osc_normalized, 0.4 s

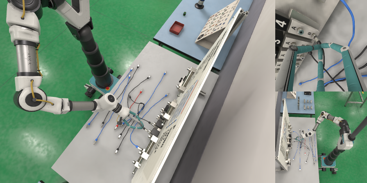R 651 -239 79, 81 9 -58, -58 -7 -81, 0, tips 0 -5 197, 6 0 200, -5 0 200. Base. Camera 709 -396 1038, -22 33 -92, 81 59 2

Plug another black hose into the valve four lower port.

[0.031, -0.033, 0.030, -0.006, 0.107, 0.147, 0.70, 0.000, 0.000, 0.000, 0.000, 0.000, 0.000, 0.000, 0.000, 0.000, 0.000, 0.000, 0.000]
